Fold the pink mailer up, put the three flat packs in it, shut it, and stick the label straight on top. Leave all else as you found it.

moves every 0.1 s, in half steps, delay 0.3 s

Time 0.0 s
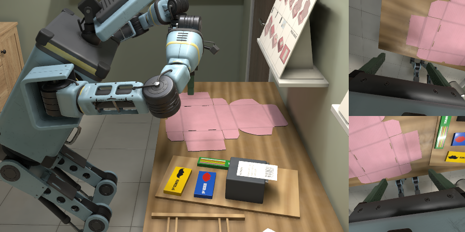C527 R511640576500600500501500400110e489619511 L502645681500600500501500400110e451624729

hold
R500496500 L500496500
R500486500e498486500 L500486500e498486500
R500472500e496472501 L500472500e496472499
R498460500500500498500e494460501 L498462500e496462499
R498454500e494456501 L498454500500500498500e497458497
R500446500e493450505 L500444500e499454496
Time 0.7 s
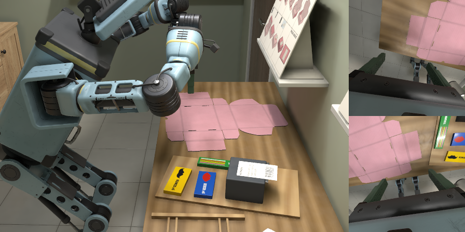C527 R511637576500600500501500400110e489615511 L502641682500600500501500400110e451621729

R500446500e493450505 L500446500e499452496
R500450500e493452503 L500452500e499452496
R500458500e493458503 L500458500e497458497
R500460502e493460503 L500460500e497460497
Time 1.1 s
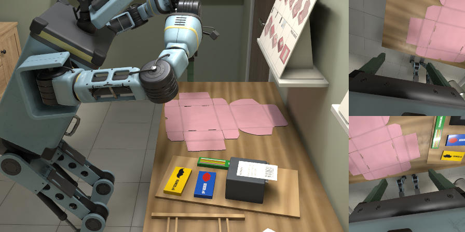C527 R511625576501600500501500400110e487604511 L501630681501600500501500400110e451610728

R500456502e491454502 L500456500e497456497
R500454500500500498500e491454502 L500454500e495456495
R498456500e491456502 L500456500e495458497
R500464500e491460502 L500464500e495464497
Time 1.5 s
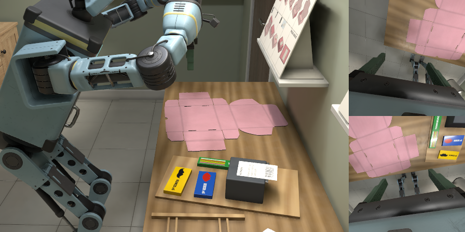C527 R511615577501600500501500400110e485594512 L501620682501600500501500400110e450601728

R500464500e489458502 L500464500e495464497
R500460500e487456503 L500460500500500498500e495460497
R500460500e487454503 L500460500e493460494
R500464500e485456503 L500464500500500500500e493462494
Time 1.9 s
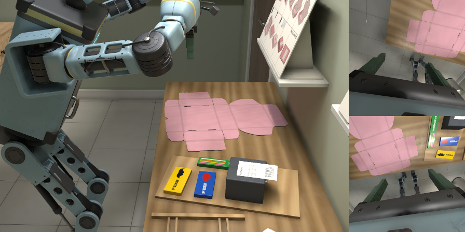C527 R511606577502600500501500400110e483585512 L501611682501600500501500400110e449592727

R500476498500500502500e485462503 L500474500500500502500e491464494
R502488498e485472503 L502488498500500502500e491470494
R504502501500500502500 L504502499500500502500
hold
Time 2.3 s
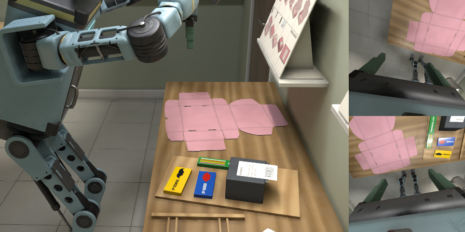C527 R511598576501600500501500400110e480576513 L501603682501600500501500400110e448583726

R500504500 L500502502
hold
hold
hold
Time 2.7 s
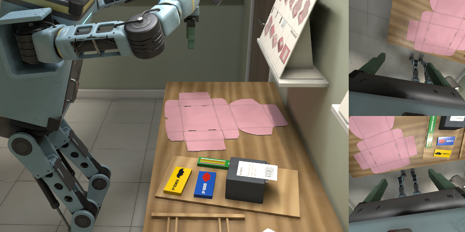C527 R511599577500600500501500400110e479575514 L502604681500600500501500400110e447582725

B502505502
B505513505
B508521507
B509526509
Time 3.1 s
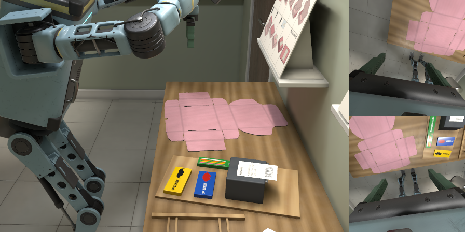C527 R511599577500600500502500400110e480575514 L501603682500600500502500400110e447582726

B510528510
B510526510
B508521508
B505513505
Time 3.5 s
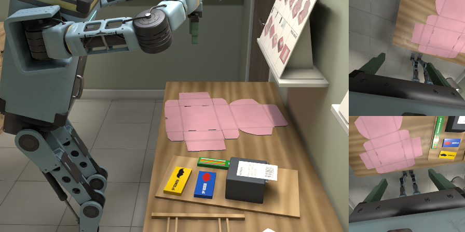C527 R516599592500600500504500400110e485575527 L503604696500600500504500400110e447582738

hold
hold
hold
hold
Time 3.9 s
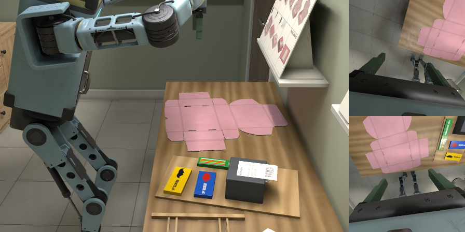C527 R518599601500600500506500400110e489574536 L504604705500600500506500400110e447582746

hold
hold
hold
hold
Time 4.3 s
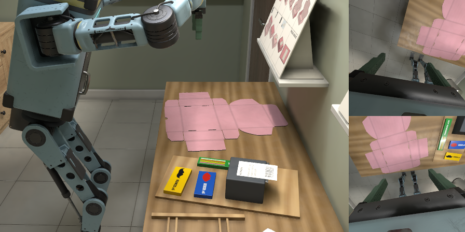C527 R518599599500600500506500400110e489574535 L504604704500600500506500400110e447582745

hold
hold
hold
L500502498
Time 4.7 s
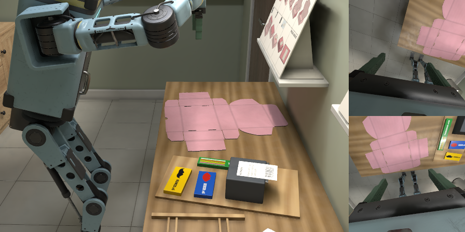C527 R518599599500600500506500400110e489574535 L504604704500600500506500400110e447582745

L500504492496500501500
L499506485494498501500
L500508480490496500500
L500512471485496501500e498502502
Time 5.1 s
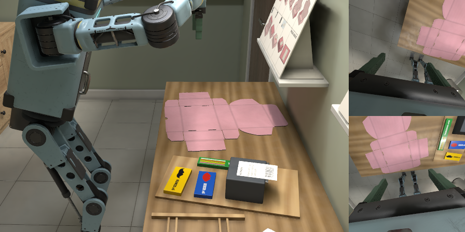C527 R518599599500600500506500400110e489574535 L504604703500600499506499400110e447582745

L497514465483496503500e498502502
L495514458481494504500e498506502
L492518449476492507500e500510500
L492516443472490508500e498510502
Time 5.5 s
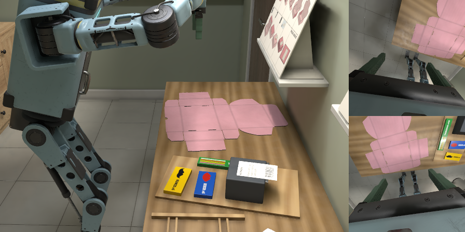C527 R518599600500600500506500400110e489574535 L503606697499599489509489401110e447583745

L491514439469488510500e498512502
R500500500 L488510434466486513500e498512502
L485508427464484517500e498514502
L484502423461480520500e495514503
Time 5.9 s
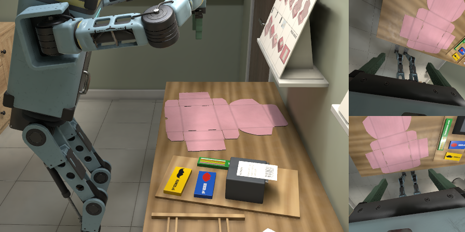C527 R518599600500600500506500400110e489574535 L502610685495595469518470406110e447585745

L482496422458476524500e493516505
L482488422457472530500e493516505
L484484423456470535500e495518503
L489476426454468541500e493518503
